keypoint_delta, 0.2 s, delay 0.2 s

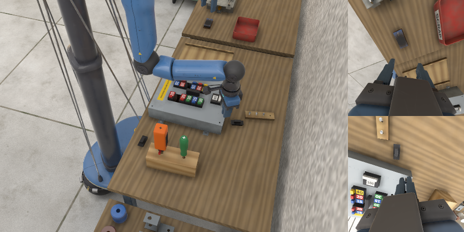R 206 985 819, 1 100 0, 21 0 -98, 8. L 176 935 1486, 0 100 0, 63 0 -78, 60. Base. Camera 1102, 0 78 63, 100 0 0

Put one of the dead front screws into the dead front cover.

R479509494500500491497500506 L500500500 B500500500
